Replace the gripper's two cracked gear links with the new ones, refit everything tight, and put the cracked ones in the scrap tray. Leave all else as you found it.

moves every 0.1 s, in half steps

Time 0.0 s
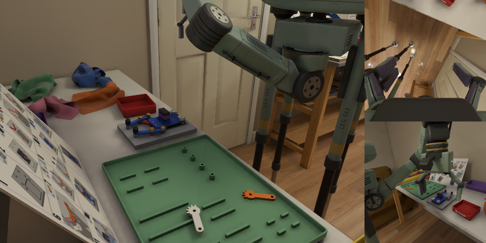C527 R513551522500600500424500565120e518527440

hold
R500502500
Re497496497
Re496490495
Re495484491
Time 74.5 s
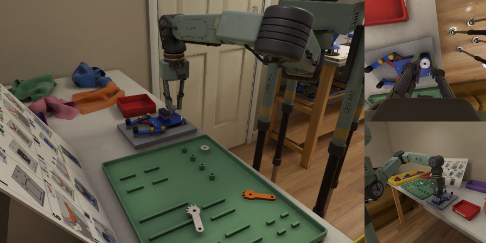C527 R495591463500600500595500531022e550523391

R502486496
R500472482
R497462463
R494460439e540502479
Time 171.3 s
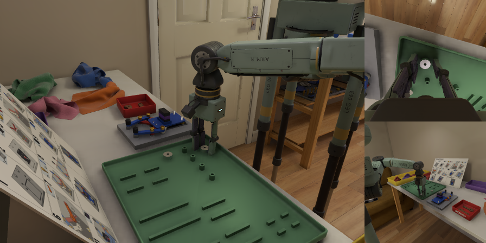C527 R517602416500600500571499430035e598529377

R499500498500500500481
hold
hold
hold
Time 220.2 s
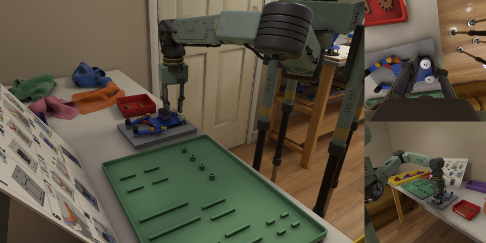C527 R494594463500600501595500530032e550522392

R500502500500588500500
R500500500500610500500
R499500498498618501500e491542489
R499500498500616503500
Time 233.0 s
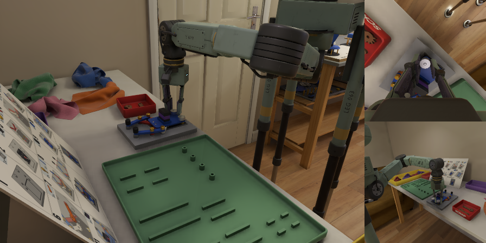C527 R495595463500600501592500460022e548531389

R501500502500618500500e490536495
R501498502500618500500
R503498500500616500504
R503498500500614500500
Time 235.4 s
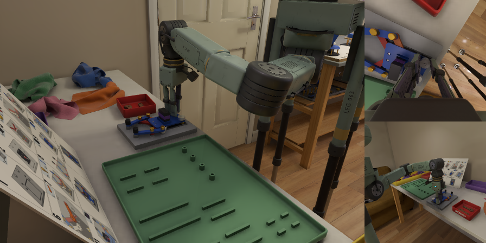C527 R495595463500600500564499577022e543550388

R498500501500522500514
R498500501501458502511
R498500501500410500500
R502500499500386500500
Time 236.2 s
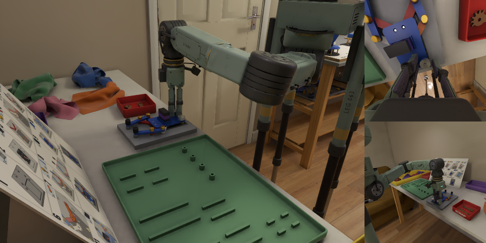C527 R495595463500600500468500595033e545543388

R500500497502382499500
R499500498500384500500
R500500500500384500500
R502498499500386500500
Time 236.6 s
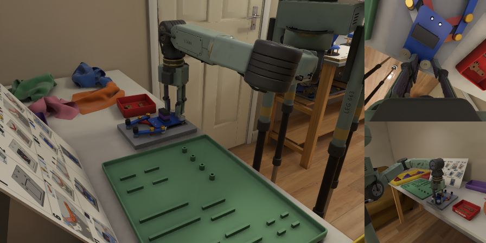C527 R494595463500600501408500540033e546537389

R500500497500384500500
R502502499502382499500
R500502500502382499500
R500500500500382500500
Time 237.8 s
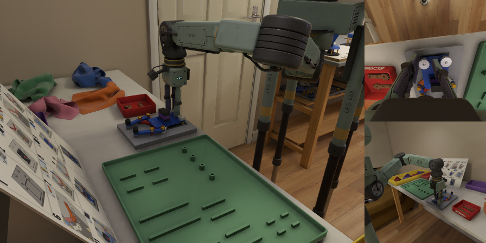C527 R495595463500600500551500414033e549527390

R498500501500384500500e496510498
R498500501500384500500
R500500503500384500500e501486504
R500500500500384500500
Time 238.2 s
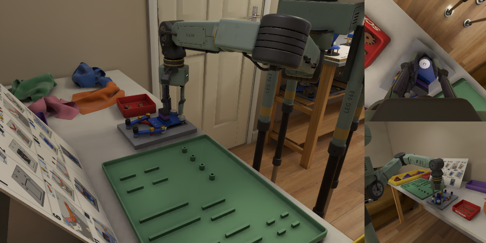C527 R495595463500600500598500479033e549526391

R501500502500390500500
R500500500502430499500
R498500501502474499500
hold
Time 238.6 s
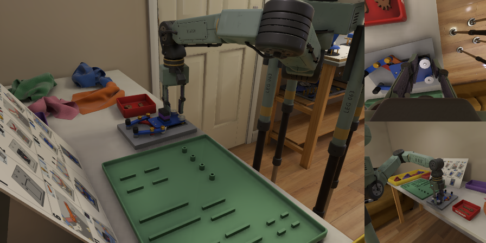C527 R495595463500600501595500531033e550521392

hold
R502500499500546500481
R500500497500592500500
R499500498500612500500e491542487
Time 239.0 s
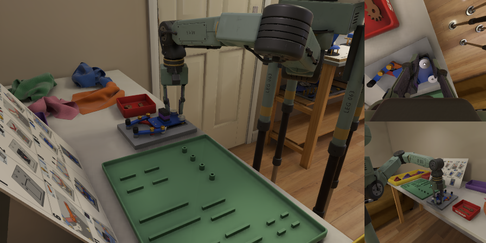C527 R495595463500600501600500500027e550524391

R499500498498614501500
R501502502498614501500
R503502500500614500500
R503500500500614500500e494542490
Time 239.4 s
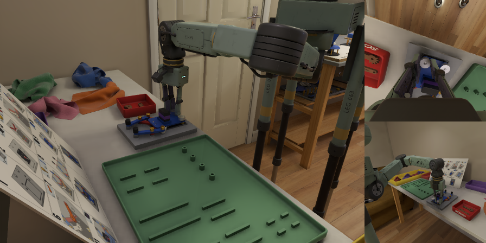C527 R494595463500600500569500427022e548531389

R503500500500616500500
R503500500500614500500
R502500499500614500490
R502500499500616500500
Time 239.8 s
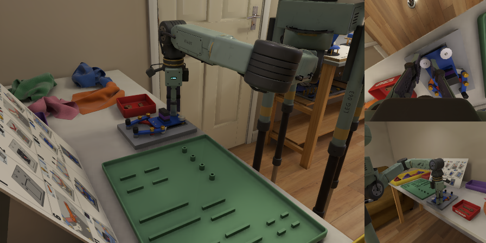C527 R494595463499600500494500400022e546539388

R502500499500614500500
R502500499500616500500
R500500497499612498500e492530499
R500500497499596498500
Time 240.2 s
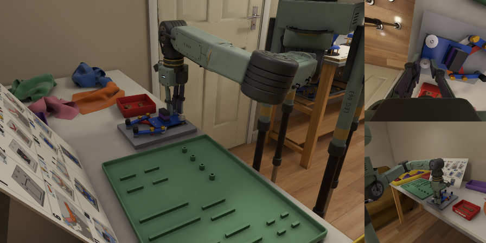C527 R494595463499600501423500436022e545544388

R502500496500578500500
R502500496500566500500
R502502496500564500500
R500502497497564500500
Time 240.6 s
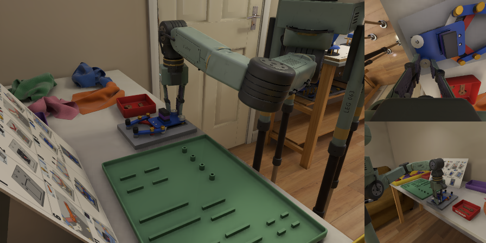C527 R495595463500600501401500483022e544548388

R499502496498566501500
R499500496498564501500e503496497
R499500496498562501500e506476500
R499500496498548501500
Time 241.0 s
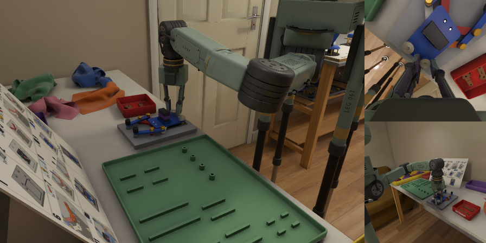C527 R495595463500600501404500528022e544547388

R499500496498534501500
R500500500500484500500e500506497
hold
hold
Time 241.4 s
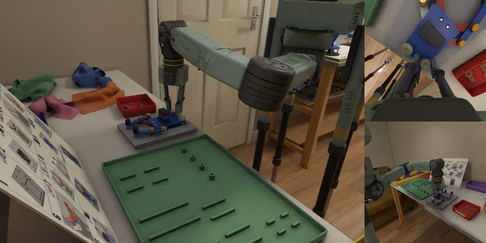C527 R495595463500600501405500530022e544547388

hold
hold
R500500500500520500500
R500500500500544500500
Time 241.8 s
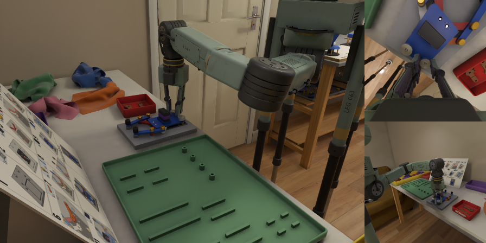C527 R495595463500600501407500538022e544547388

R500500500500556500500
R499500498501554502500
R497500500501536502500
hold
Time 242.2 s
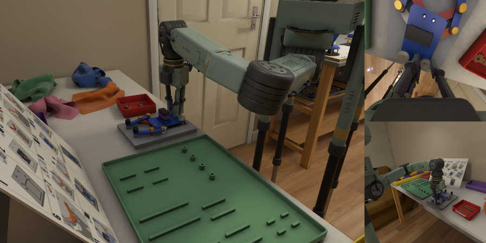C527 R495595463500600501422499563022e544549388

hold
hold
R500500500500500500500
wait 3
R500500500500500500515
R500500500500500500511
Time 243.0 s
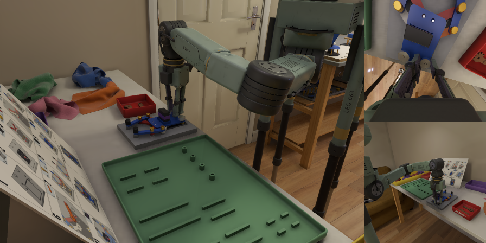C527 R495595463500600501423499563022e544549388

hold
hold
hold
hold
R500498500
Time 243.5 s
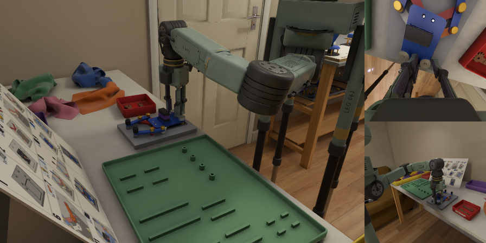C527 R495595463500600501423499563033e544549388

R498492501500502500500
R497478500e500478503
R497456500e505442506
R500438500e510436505
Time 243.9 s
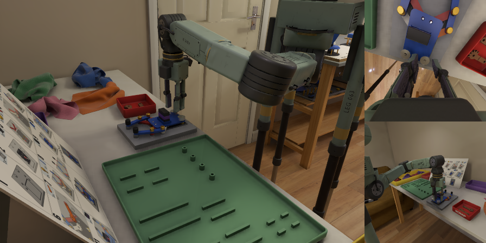C527 R494589463500600501423499564033e544544388

R510428499
R523428499500500500540
R540428497500500500540e531444496
R547434499499500498540e541432496
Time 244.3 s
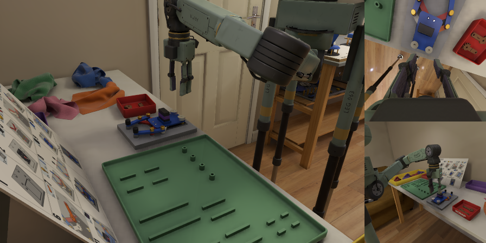C527 R500574463500600501423499564044e548533389

R540444500499500498540e534444499
R526462499500500500536
R511482498
hold
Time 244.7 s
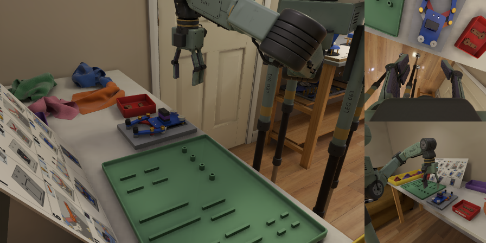C527 R505567462499600501423499564079e554525388

R498504501
R498506501
hold
hold
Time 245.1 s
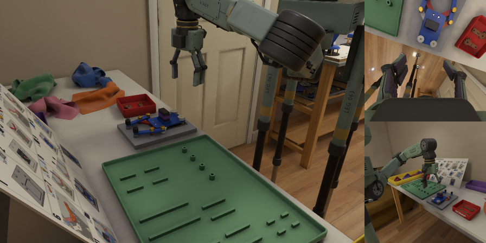C527 R505568463500600501423499564084e553526388

hold
hold
hold
hold
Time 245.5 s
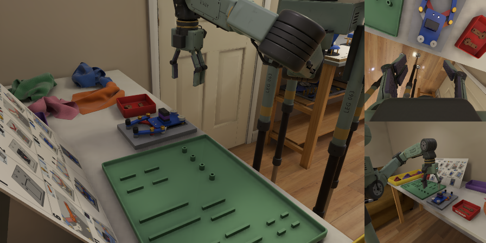C527 R505568463500600501423499564084e553526388

hold
hold
hold
hold
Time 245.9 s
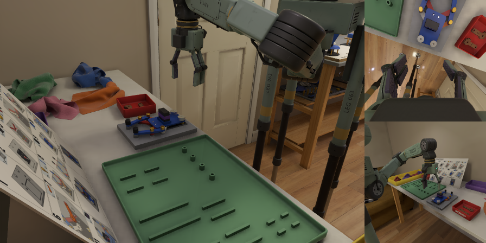C527 R505568463500600501423499564084e553526388

done
